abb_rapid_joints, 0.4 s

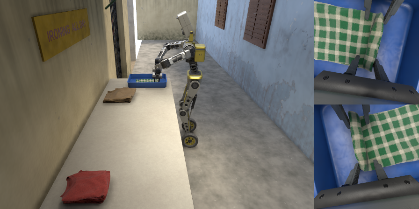R joints 77 29 -109 97 -100 47 -28, 416 -38 37, 4 33 -94, 99 12 8, 41. L joints 73 40 -106 106 -113 50 -11, 403 86 37, 12 -31 -94, -99 -12 -9, 40. Torso joints 467. Base. Camera 143 2406 923, 10 -89 -45, -99 -11 -1
T_ROB_R: MoveAbsJ [77.2,29.3,-109.4,96.5,-100.3,47.1,-28.2], vmax, fine, tool0;
T_ROB_R: g_MoveTo 40.5;
T_ROB_L: MoveAbsJ [72.8,39.7,-105.6,106.2,-113.0,49.7,-11.0], vmax, fine, tool0;
T_ROB_L: g_MoveTo 40.5;
Set_torso [466.6];
Set_base [0.0,0.0,0.0];

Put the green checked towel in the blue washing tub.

T_ROB_R: MoveAbsJ [80.2,32.0,-108.6,103.5,-101.2,49.7,-24.0], vmax, fine, tool0;
T_ROB_R: g_MoveTo 50.5;
T_ROB_L: MoveAbsJ [75.2,42.0,-104.4,112.7,-113.0,53.3,-7.6], vmax, fine, tool0;
T_ROB_L: g_MoveTo 50.5;
Set_base [0.0,-0.1,0.0];
